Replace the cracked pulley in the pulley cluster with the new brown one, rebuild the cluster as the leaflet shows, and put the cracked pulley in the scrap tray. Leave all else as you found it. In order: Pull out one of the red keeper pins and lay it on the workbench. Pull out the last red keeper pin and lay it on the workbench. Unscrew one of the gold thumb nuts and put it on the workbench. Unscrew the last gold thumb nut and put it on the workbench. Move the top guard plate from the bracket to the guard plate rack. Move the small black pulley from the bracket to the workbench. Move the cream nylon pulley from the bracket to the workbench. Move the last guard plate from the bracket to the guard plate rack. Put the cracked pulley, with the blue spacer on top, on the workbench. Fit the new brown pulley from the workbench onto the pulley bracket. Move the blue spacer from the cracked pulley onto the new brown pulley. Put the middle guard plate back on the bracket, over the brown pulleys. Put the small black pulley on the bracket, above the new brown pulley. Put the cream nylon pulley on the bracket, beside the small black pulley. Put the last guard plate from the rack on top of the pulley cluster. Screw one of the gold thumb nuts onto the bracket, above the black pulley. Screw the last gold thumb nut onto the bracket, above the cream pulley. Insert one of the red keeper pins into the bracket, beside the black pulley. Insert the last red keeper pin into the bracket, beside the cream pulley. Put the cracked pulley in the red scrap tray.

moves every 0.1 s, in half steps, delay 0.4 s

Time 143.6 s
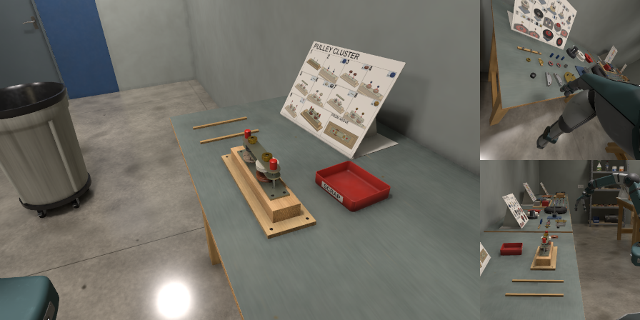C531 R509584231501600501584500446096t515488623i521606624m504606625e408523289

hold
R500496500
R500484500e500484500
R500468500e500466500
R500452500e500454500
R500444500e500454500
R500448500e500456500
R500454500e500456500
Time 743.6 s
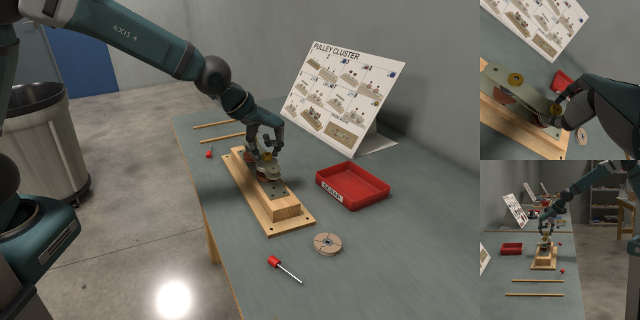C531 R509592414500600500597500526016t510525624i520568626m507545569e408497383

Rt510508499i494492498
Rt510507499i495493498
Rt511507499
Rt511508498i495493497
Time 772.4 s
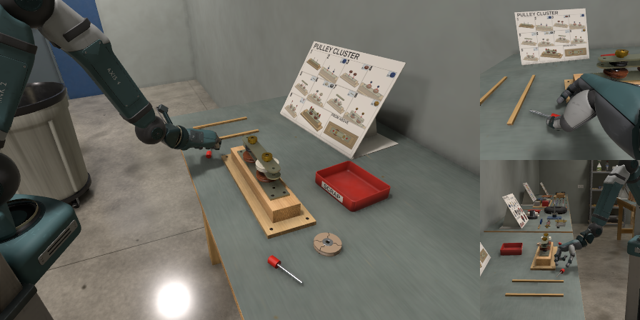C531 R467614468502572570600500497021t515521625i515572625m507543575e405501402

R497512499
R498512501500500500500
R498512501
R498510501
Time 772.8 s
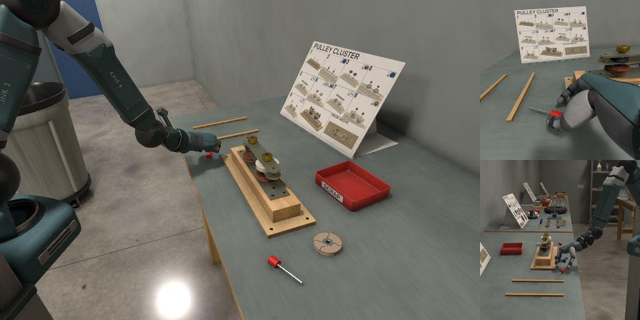C531 R466616468502572570600500498021t515521625i515572625m507543575e407502403

R498508501
R500506500
R501506502
hold
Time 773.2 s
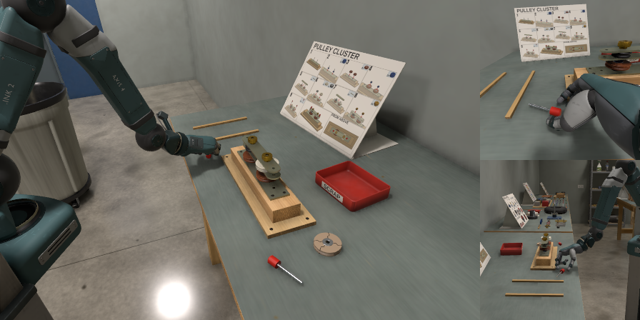C531 R466619468501572570600500498021t515521625i515572625m507543575e408503405

hold
R500500500
hold
R500500500500500500500
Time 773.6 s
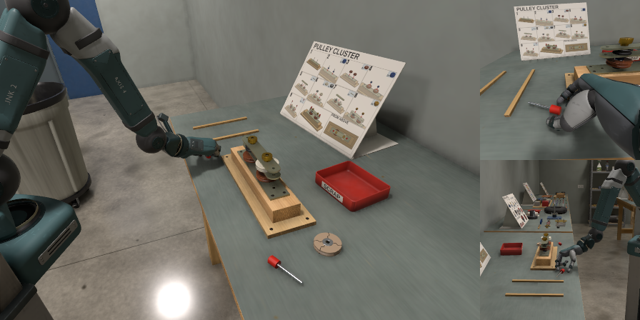C531 R466620468501572570600500498021t515521625i515572625m507543575e409504406

hold
R500500500
R501502497
R501504497
R501504497
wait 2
Rt500502500i500499500
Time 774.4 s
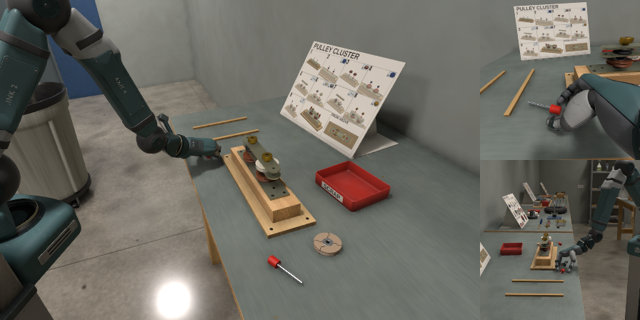C531 R466620468501572570600500498021t515521625i515572625m507543575e409504406

Rt500506500i500495500
hold
Rt500505500i500495500
Rt500505500i500495500
Rt500504500i500495500
Rt500504500i501495500
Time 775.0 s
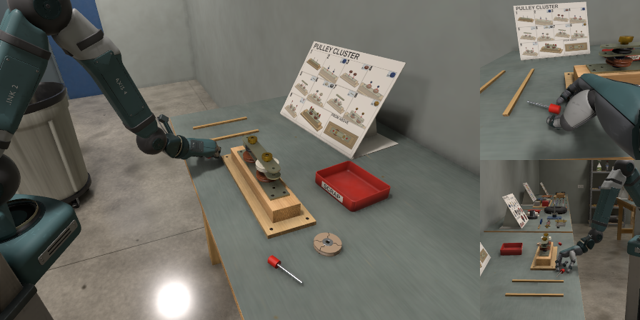C531 R466621468502572570600500498017t515524625i515570625m507543575e410505406

Rt500504500i501495500
Rt500505500i501495500
Rt500501500i500499500
Rt500510496i501489496m500500498
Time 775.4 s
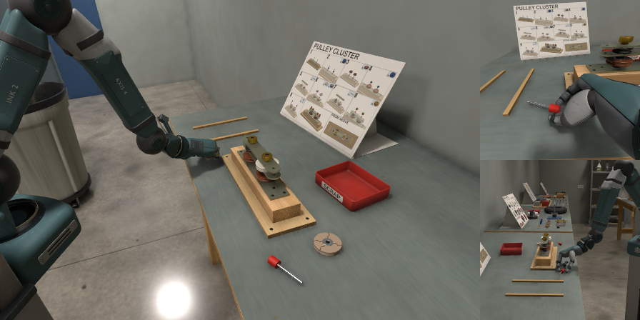C531 R466621468502572570600500498009t516530625i515564626m507543575e410505406

Rt502520493i503480492m500500497
Rt502526489i504475489m500500497
Rm500500497
Rt503525490m500500497
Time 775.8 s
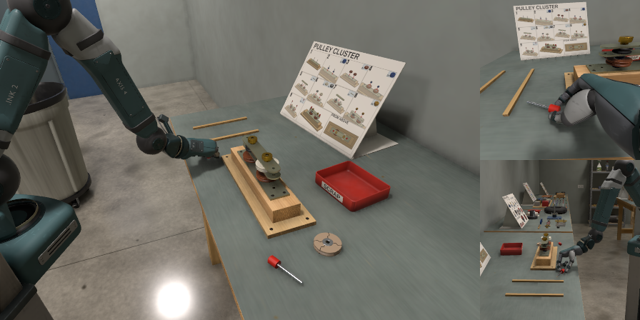C531 R466621468502572570600500498005t515532625i516561626m507543574e410505406

Ri501475489m500500497
Rt505523491m500500497
hold
R499500498t505521492i504478491m500500497
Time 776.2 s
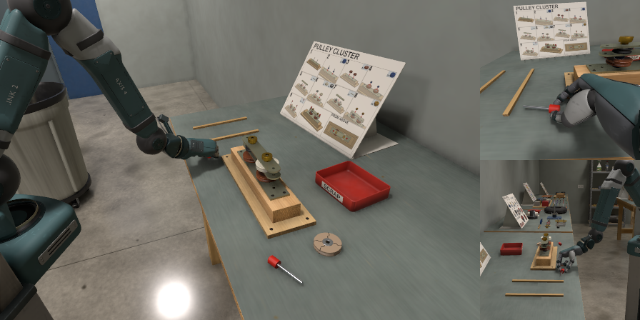C531 R466621468502572570600500498002t514535623i520560626m507543571e410505406

R500498500t505519493i504481492m500500497
R502494499t504517494i503482493m500500497
R502490499t503516495i503483494m500501498
R500488500t502515495i502484494m500501498
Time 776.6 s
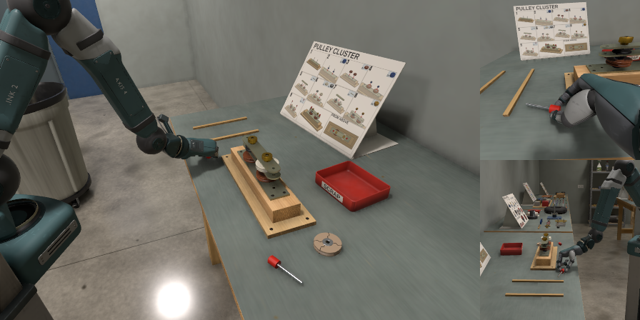C531 R466621468502572570600500498003t515534624i515560625m507543567e410505406

R500486500t501515495i502485495
R500482500m500501499
R502478499
R502478499t501514496
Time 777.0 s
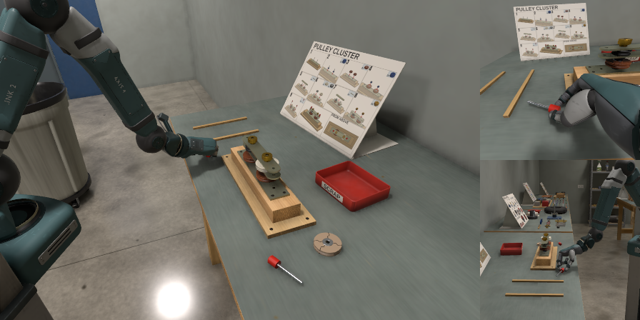C531 R466619468502572570600500498004t517533624i516560625m507544564e409504405

R500480500
R498486501
hold
hold
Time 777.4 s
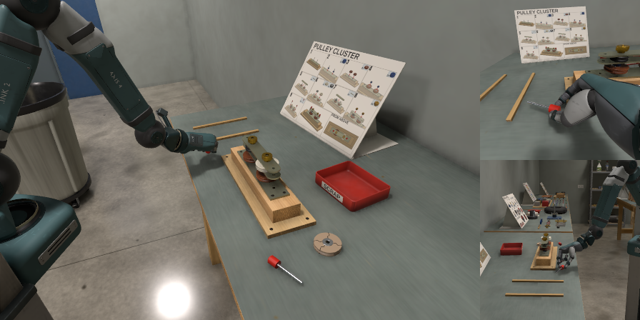C531 R466615468502572570600500498004t516534624i515560625m507545563e407502403

R502500499i502486495
R502492499497500499500
R502484499496498500500
R502478499493496499500
R502478499491496500500
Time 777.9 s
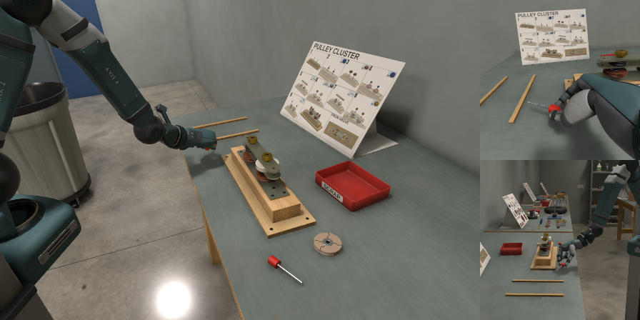C531 R466613468502572570600500498005t516533624i516560625m507545563e405500402

R503476501489494501500
R501472502489494501500
R500472500490494499500
R499472498490494499500
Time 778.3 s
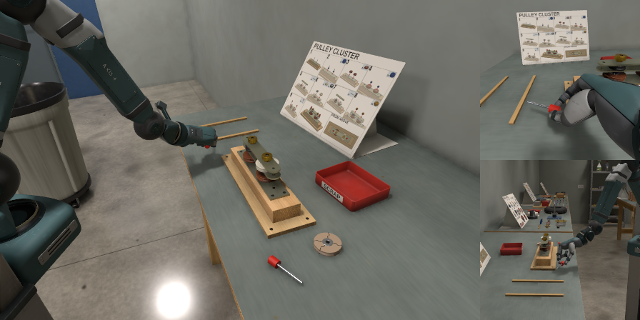C531 R466610468500574567600500499004t516533624i516560625m507545563e402498399

R502472499488492500500
R503472501488492500500
R503474501488492500500
R503476501488492500500
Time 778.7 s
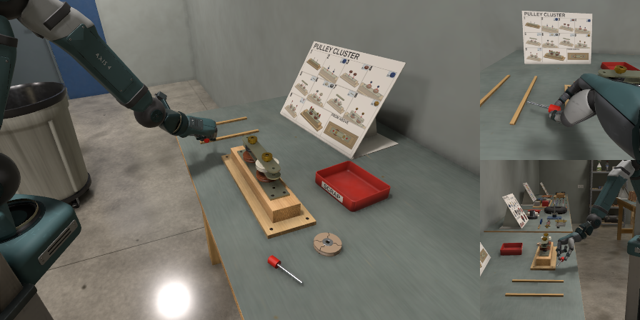C531 R466606467498578562600500503004t516533624i516560625m507545563e399496396

R504478500487490498500t500514495
R505482502486490499500
R505484502486488499500
R504484500486488499500
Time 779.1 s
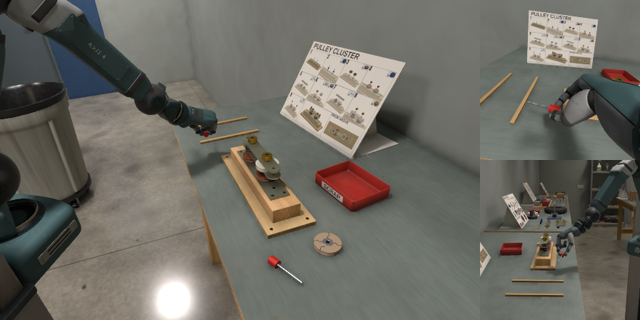C531 R467600467495583555600500508004t516533624i516560625m507545563e395494393

R506482499486488496500
R506482499486488496500
R504484500485486497500
R504484500485484497500
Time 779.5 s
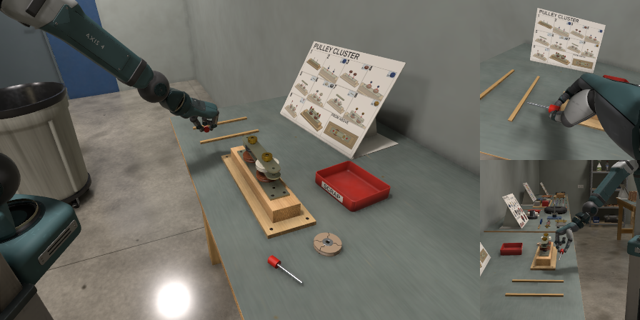C531 R467597467493588546599500516004t516533624i516560625m507545563e394493392

R504482500485484497500
R504480500485484494500
R503482498485482494500
R506482499485482494500
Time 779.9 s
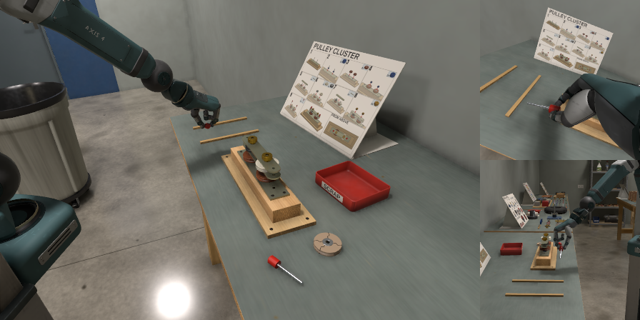C531 R468593466491593536597500525004t515533624i516560625m507545563e393493391

R506484499485480494500
R506482499484480493500
R503482498484478493500
R503480498484478493500
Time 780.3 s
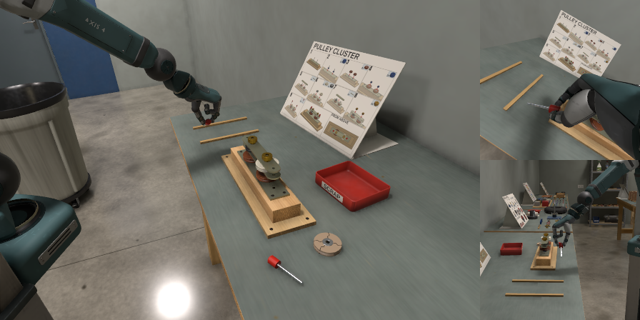C531 R469590466491596525593500536004t515533624i516560625m507545563e392493390

R504482500486478492500
R504480500488478491500
R502482499488478491500
R502482499487476489500
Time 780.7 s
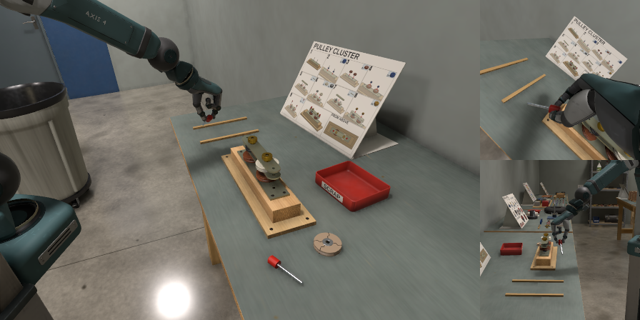C531 R471586465493599513587500550004t515533624i516560625m507545563e392493390

R503484498487476489500
R503482498487476489500
R502482499489478488500
R502482499489478488500
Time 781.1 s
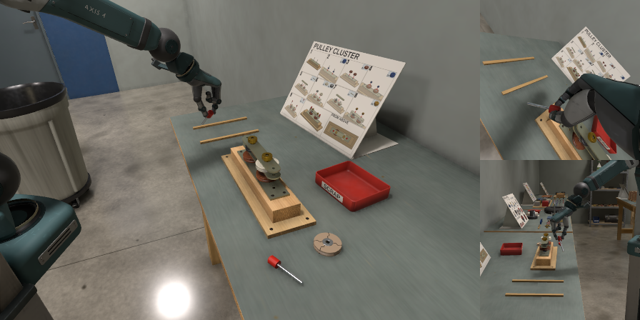C531 R472582464498600502578500563004t515533624i516560625m507545563e392492390

R501484497489478488500
R502484495490478487500
R506484494490480487500
R510486492490480487500
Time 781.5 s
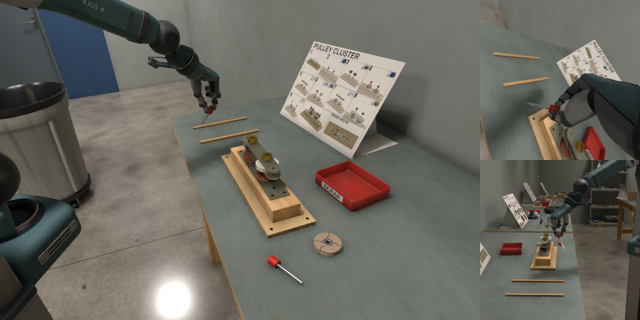C531 R473579463507600493566500575004t515533624i516560625m507545563e391492389

R512490493492482486500
R515492490492484486500
R516494487492486486500
R519496485494488485500
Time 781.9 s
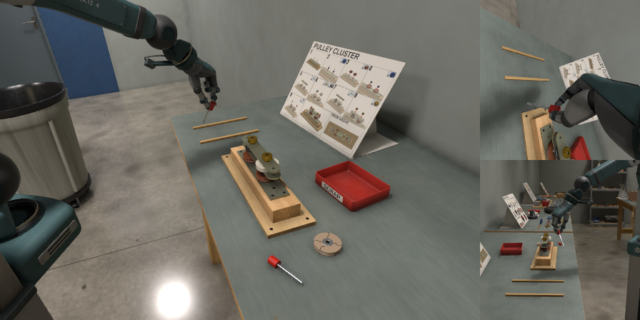C531 R474575462518598488554500584004t515533624i516560625m507545563e389492388

R520496487494488485500
R519496485495490487500
R519496485495490487500
R517498486495490487500
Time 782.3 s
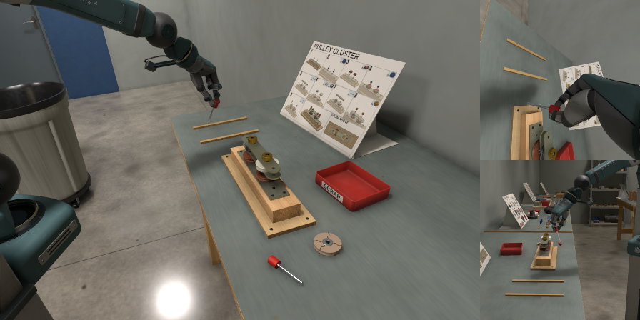C531 R477573460530594485544501590004t515533624i516560625m507545563e389491387

R517498486495492487500
R517498486495492487500
R517496486495492487500
R516494487495494487500
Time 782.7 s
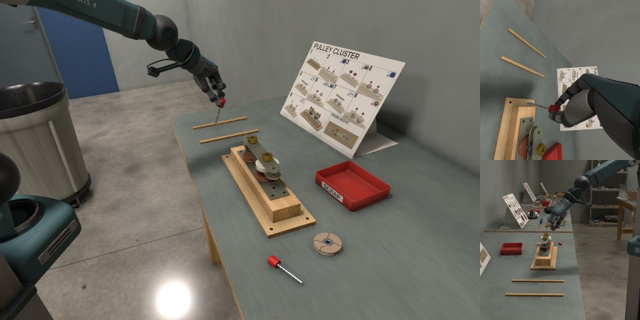C531 R481572457540590484537500593004t515533624i516560625m507545563e389491386

R516496487496494489500
R516498487496494489500
R516500487496494489500
R517498489498496488500
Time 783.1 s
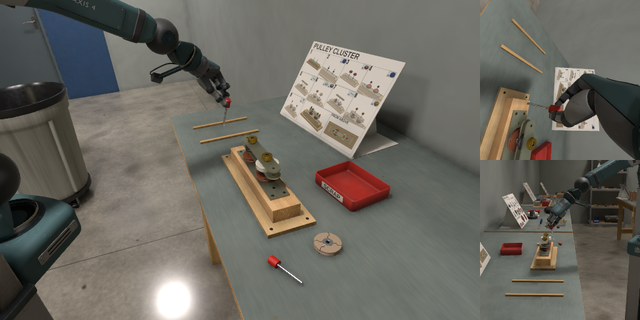C531 R485572455550585484531500595004t515533624i516560625m507545563e388491385

R517498489498496488500
R518500488496496489500
R520504487497498490500
R519508485497500490500
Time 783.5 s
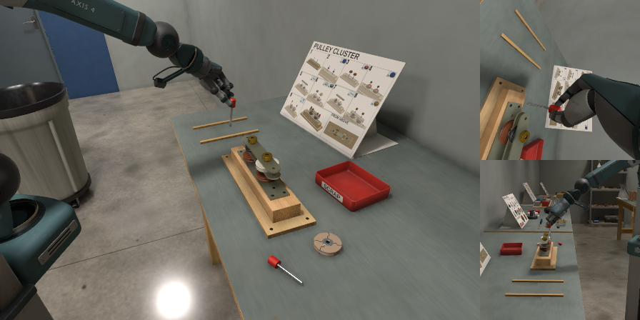C531 R489571452558580484526501596004t515533624i516560625m507545563e388491385

R519510485497500490500
R519512485498500492500
R518520488499500494500
R515524490499500494500
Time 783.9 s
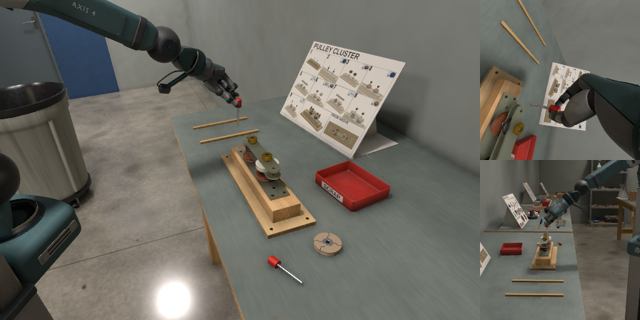C531 R492571450564575484524500597004t515533624i516560625m507545563e389491385

R508516493
R503506496
hold
hold
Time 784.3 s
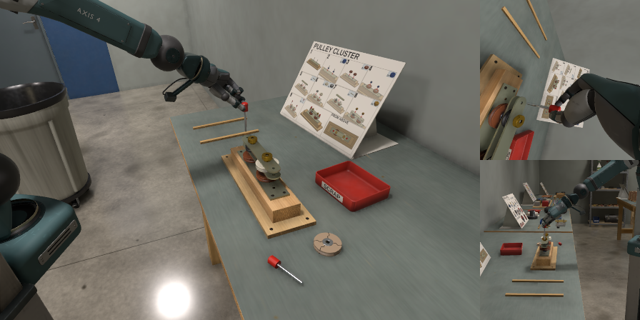C531 R497574447568571483524500597004t515533624i516560625m507545563e392492386

hold
R497500502503502501500
R495500503505504502500
R495502503505502502500
R498504501
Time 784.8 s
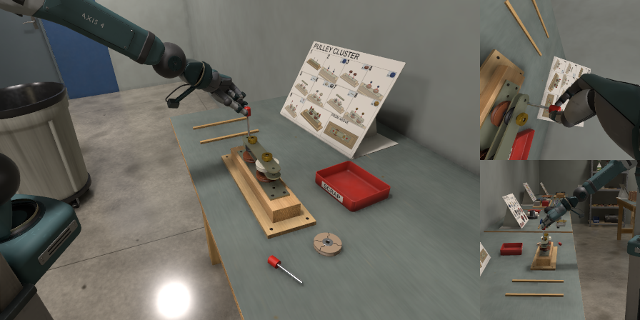C531 R498576446569570483524500597004t515533624i516560625m507545563e392492386

hold
R500502500500500500500
hold
hold
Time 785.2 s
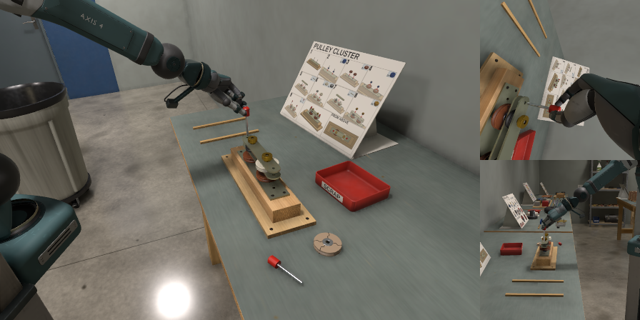C531 R497576447569571484526498597004t515533624i516560625m507545563e392492386

R499500498
hold
R497502499
R497504499
hold
R500502500
R500502500
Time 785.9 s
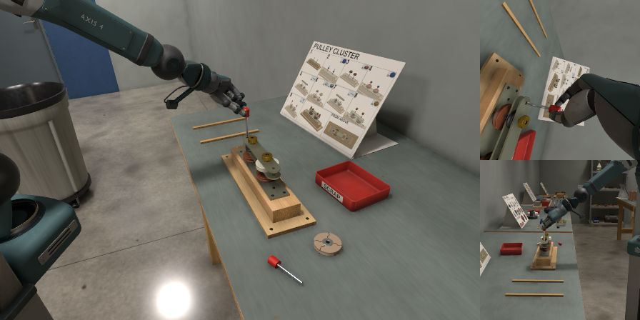C531 R497576446569571484526498597004t515533624i516560625m507545563e392492386

R502504499t501513496
R502504499
R502504499
R500504500
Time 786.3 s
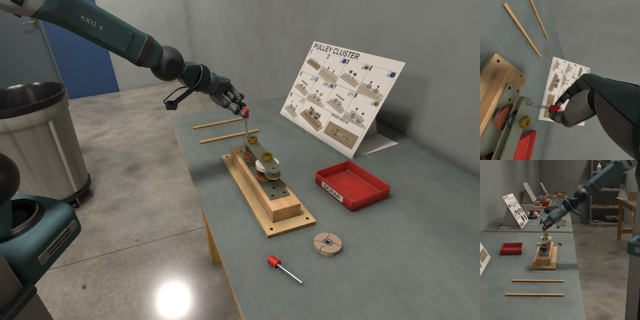C531 R496577446569571484526498597004t515533624i516560625m507545563e392492386

R500504500
R500504500
R500504500
R498506501
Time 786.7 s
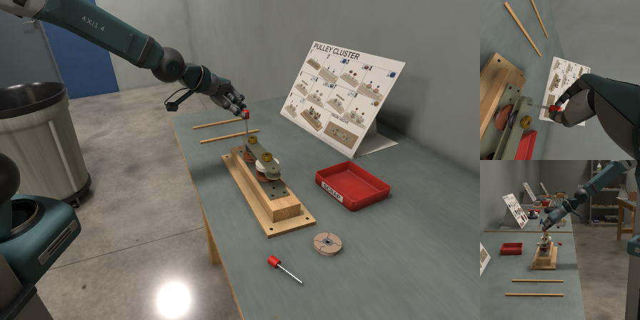C531 R497578446569571483526498597004t515533624i516560625m507545563e393492386

R498508501
R498508501
R500508500
hold
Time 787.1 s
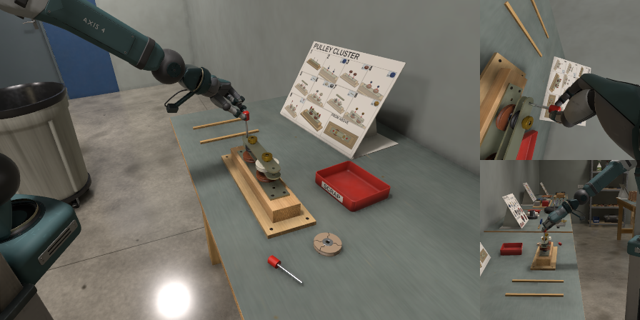C531 R497579446569571483526498597004t515533624i516560625m507545563e393492386

R500502500
hold
hold
hold
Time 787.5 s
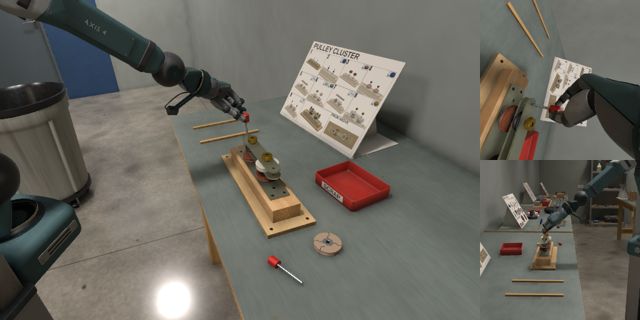C531 R496581446569571484526498597004t515533624i516560625m507545563e394492387

R502500499
hold
R503502501
R501504502
hold
R498504501
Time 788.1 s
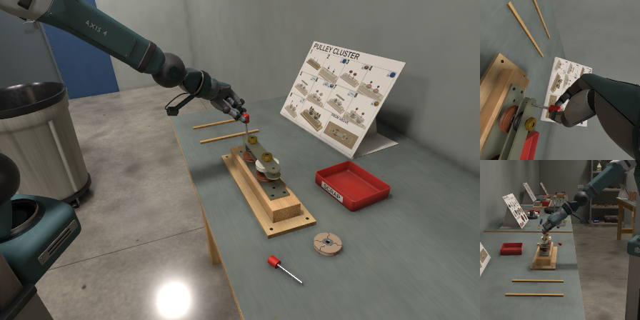C531 R496581446569571484526498597004t515533624i516560625m507545563e394492387

hold
R500504500
hold
R500504500
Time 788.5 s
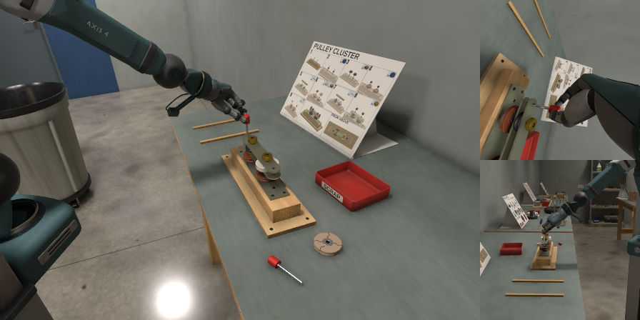C531 R497581447569571484526498597004t515533624i516560625m507545563e394493387

R500506500
R499508498
R499510498
R500512500
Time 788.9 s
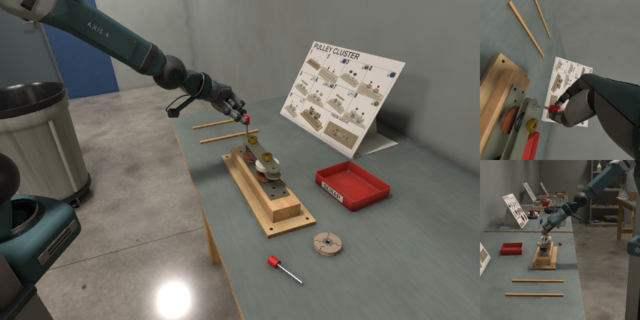C531 R497582447569571484526498597004t515533624i516560625m507545563e395493387

R500514500
R500498500
hold
hold
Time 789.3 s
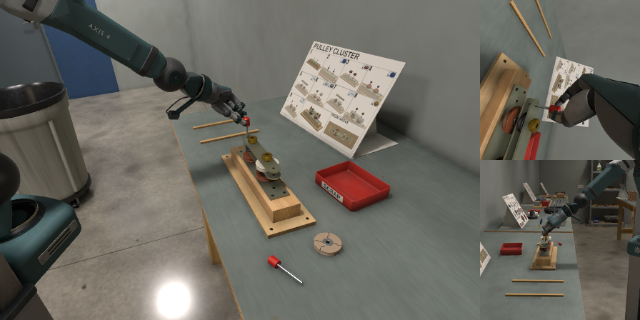C531 R497584446569571484526498597004t515533624i516560625m507545563e395493388

R500496500
hold
hold
hold
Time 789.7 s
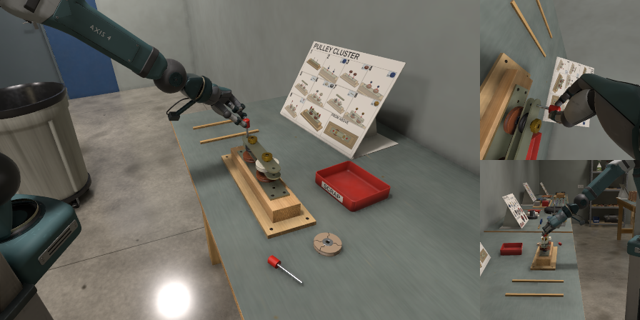C531 R497584446568571484526498597004t516533624i516560625m507545563e396493388

R501498502
R503500501
R502502499
R500504500
R500506500
